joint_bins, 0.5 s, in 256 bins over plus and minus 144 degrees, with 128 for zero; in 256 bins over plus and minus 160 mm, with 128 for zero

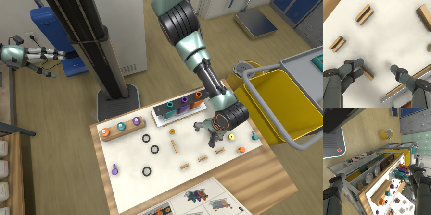R joints -42 8 136 55 -90 -83, 188 -76 196, -3 76 -65, 1 65 76, 126, tips 0 -75 146, 12 74 147, -12 74 147. L joints 32 27 40 23 -77 36, 526 502 57, 0 0 -100, -54 -84 0, 54, tips 0 36 145, 12 -35 146, -12 -35 146. Torso joints 945. Base. Camera 628 252 692, -37 11 -92, 18 98 5

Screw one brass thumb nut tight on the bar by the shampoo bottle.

128 125 128 126 126 127 255 128 128 128 128 128 128 128 128 128 129 128 125 128 129 127 111 128 128 128 128 128 128 128 128 128 128 136 158 128
